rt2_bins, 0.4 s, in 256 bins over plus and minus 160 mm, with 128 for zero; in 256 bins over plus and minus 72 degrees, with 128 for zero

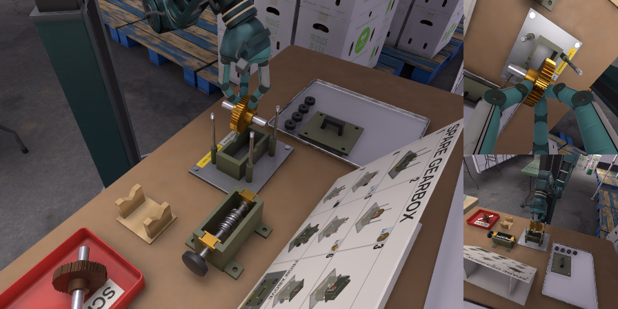R 254 -355 190, 0 0 -100, -69 72 0, 14, tips 0 -21 157, 10 6 153, -11 6 152. Base. Camera 120 -893 571, 14 69 -70, 98 -19 1

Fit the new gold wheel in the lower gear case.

0 128 127 104 128 128 128 255 128 128 128 128 128 128 128 128 128 128 128 128
